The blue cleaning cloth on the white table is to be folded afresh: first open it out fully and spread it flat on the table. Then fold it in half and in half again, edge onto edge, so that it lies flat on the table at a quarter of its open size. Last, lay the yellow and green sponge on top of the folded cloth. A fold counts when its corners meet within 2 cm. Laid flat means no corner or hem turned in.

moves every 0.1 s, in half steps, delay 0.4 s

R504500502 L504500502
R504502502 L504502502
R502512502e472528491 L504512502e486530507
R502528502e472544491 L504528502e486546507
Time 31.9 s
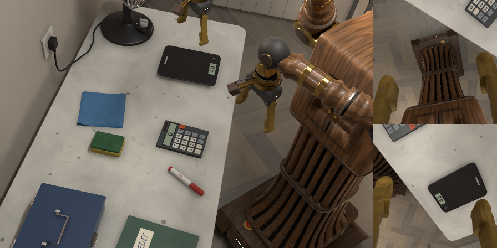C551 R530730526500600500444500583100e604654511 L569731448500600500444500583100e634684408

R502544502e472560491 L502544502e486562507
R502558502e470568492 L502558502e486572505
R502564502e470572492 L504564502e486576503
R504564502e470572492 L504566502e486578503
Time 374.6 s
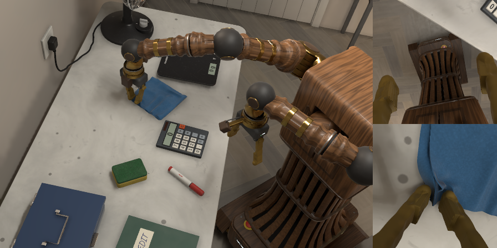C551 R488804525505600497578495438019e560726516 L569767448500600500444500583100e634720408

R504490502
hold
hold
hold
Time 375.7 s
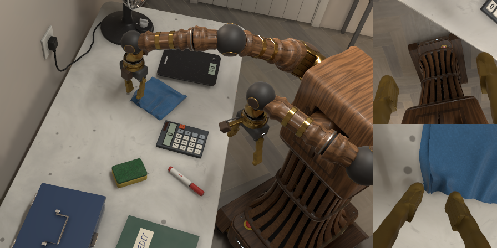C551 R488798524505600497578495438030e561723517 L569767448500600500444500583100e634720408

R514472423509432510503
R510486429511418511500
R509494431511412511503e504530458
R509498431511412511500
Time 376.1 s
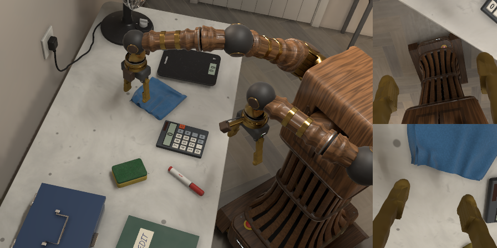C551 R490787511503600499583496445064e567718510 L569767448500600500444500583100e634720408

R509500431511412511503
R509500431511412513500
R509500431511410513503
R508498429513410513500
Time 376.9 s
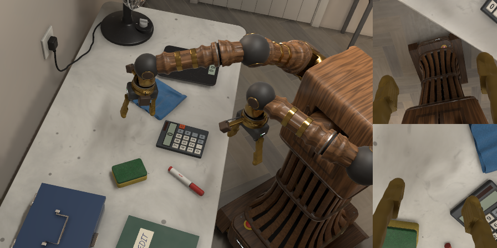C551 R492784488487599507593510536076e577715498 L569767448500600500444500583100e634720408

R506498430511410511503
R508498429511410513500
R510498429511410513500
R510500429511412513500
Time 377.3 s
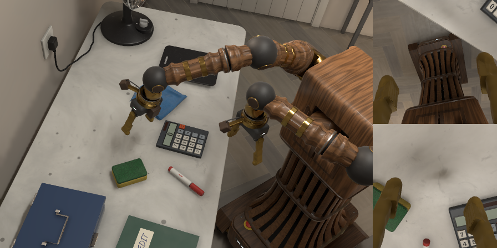C551 R492784476477597505563511577082e580714495 L569767448500600500444500583100e634720408

R510500429511412513505
R508498429511412513500
R509498433511416511500
R508498452506438508500
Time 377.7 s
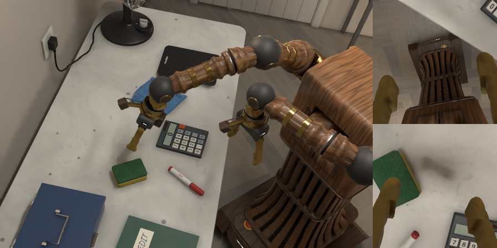C551 R493784464470595497517508598085e581713495 L569767448500600500444500583100e634720408

hold
hold
hold
hold
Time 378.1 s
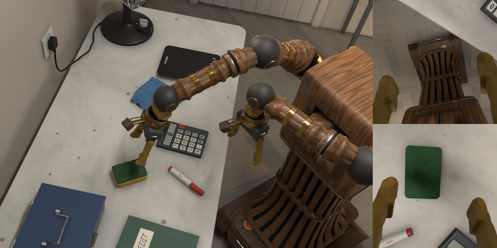C551 R494785452467594488469501595090e580714496 L569767448500600500444500583100e634720408

hold
R494532498502502500500
R482564493502502498497
R478588491
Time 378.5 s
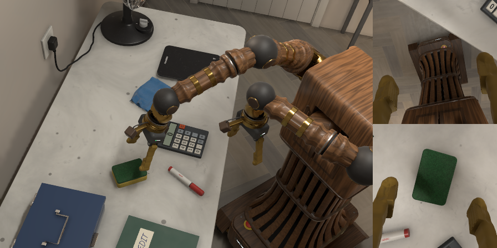C551 R494785450467593485459500591090e579714496 L569767448500600500444500583100e634720408

R482588493500502498500
R492574498
R500562500
R504542502
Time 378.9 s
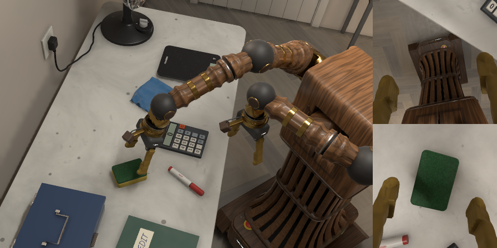C551 R491792449468594487460500592087e575721494 L569767448500600500444500583100e634720408

hold
R506506504
R506500504500500500463
hold
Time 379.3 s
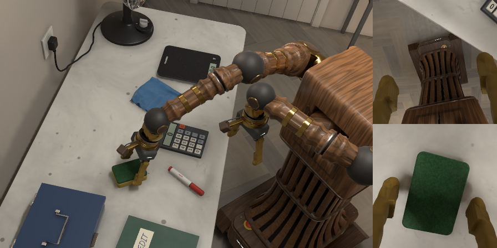C551 R489804448469594487461500592087e572727493 L569767448500600500444500583100e634720408

hold
hold
hold
hold
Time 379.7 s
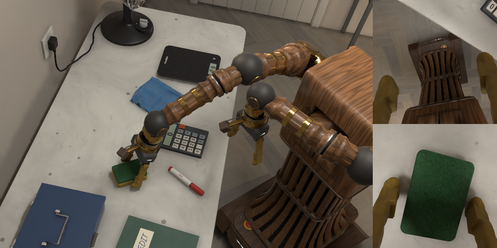C551 R489805448469594487461500592070e572728493 L569767448500600500444500583100e634720408

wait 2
R506472506
R507446510
R512432529502496498500
R519436557504492494500
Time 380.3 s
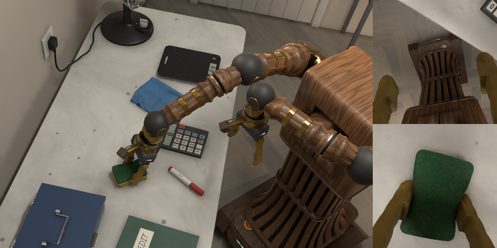C551 R489805448469594487461500592051e572728493 L569767448500600500444500583100e634720408

R525458591506486492500e492468536
R530476617507482490500
R535490630509478488500
R537496638509478486500
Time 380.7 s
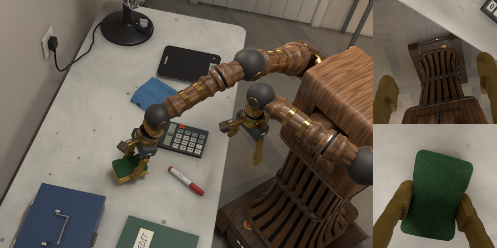C551 R490796451470594487459499591051e574722495 L569767448500600500444500583100e634720408

R537498640511478485500
R539498640511478485500
R537498640511476485500
R537498642511476485500
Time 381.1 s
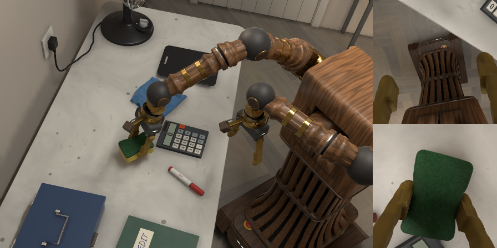C551 R494793470477597488449498586051e575710506 L569767448500600500444500583100e634720408

R537500642511478485500
R537498642511478485500
R537498642511478485500
R535500640511478485500
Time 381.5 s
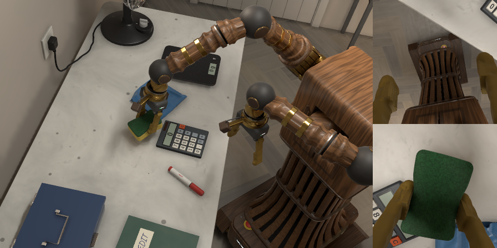C551 R500793493486599491439498579051e575703520 L569767448500600500444500583100e634720408

R533510628511480487500
R530522611509482488500
R522540575508488492500
R512552543
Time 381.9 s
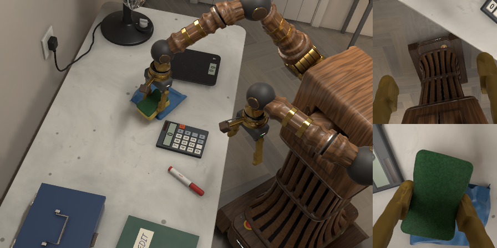C551 R506793515494600495429499570051e576699533 L569767448500600500444500583100e634720408

R507552518
R504542506502500500531
R502526502
R502512502
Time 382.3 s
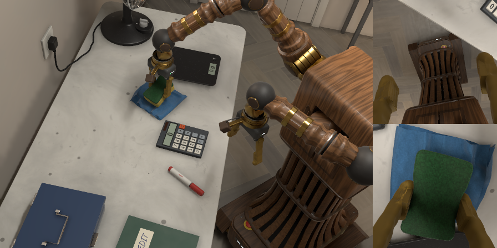C551 R509799529500600499424501565051e574700541 L569767448500600500444500583100e634720408

hold
hold
hold
R504456500
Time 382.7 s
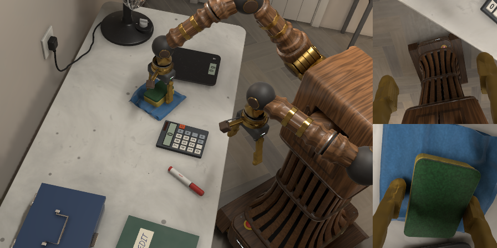C551 R509804530500600500424500565082e572702540 L569767448500600500444500583100e634720408

R504418494
R509394472
R515398445500498500500
R520420415
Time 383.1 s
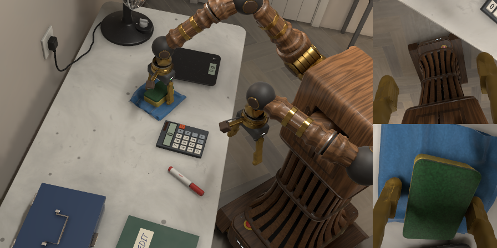C551 R509804530500600500424500565082e572702540 L569767448500600500444500583100e634720408

R523440395
R526452383
R528460378
R528460376e501520410
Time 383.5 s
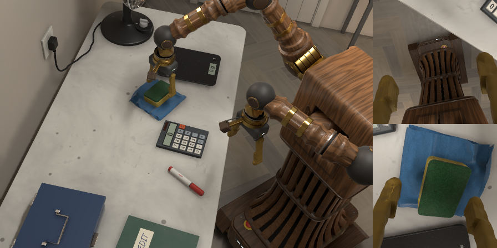C551 R511788523500600500423500564082e580696537 L569767448500600500444500583100e634720408

R528460376500498500500
R528460376
R528464382
R522474417
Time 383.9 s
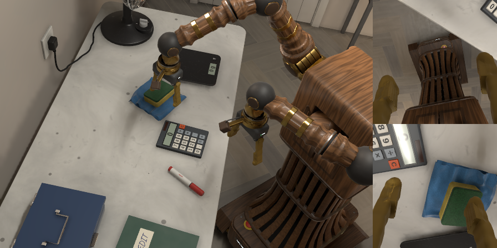C551 R515780501500600500423500564082e584694526 L569767448500600500444500583100e634720408

R514484455
hold
hold
R502498500
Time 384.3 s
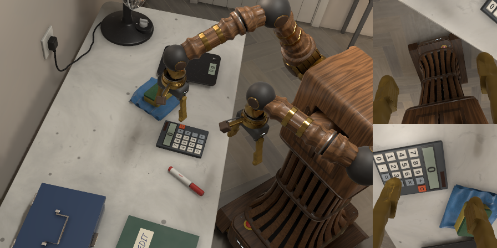C551 R518775484500600501423499563082e587695515 L569767448500600500444500583100e634720408

hold
hold
hold
hold
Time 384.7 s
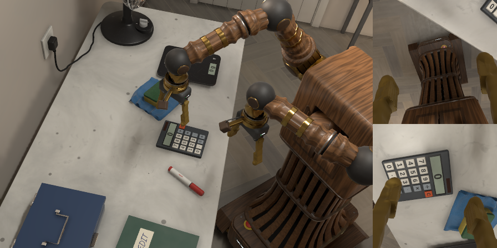C551 R518774482500600500423500563082e588696514 L569767448500600500444500583100e634720408

hold
hold
hold
hold
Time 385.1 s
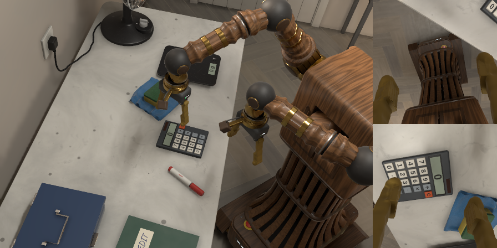C551 R518774482500600500423500563082e587696514 L569767448500600500444500583100e634720408

hold
hold
hold
hold
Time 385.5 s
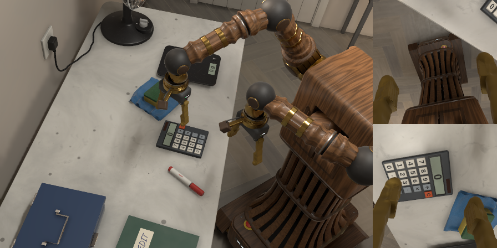C551 R518774482500600500423500563082e587696514 L569767448500600500444500583100e634720408

done
